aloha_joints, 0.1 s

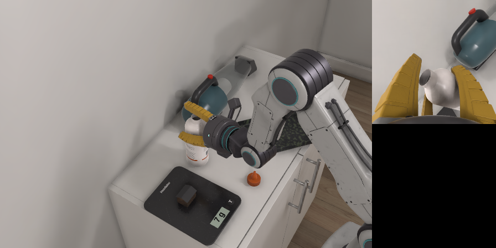R joints 13 43 129 -66 -150, 607 -127 953, 94 -22 -27, -33 -81 -48, 72. Torso joints 455. Camera 133 517 1768, 42 -55 -72, -82 -56 -5
[0.228, 0.747, 2.253, -1.153, -2.618, 0.72, 0.455]

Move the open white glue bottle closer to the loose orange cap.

[0.228, 0.747, 2.254, -1.153, -2.616, 0.94, 0.455]
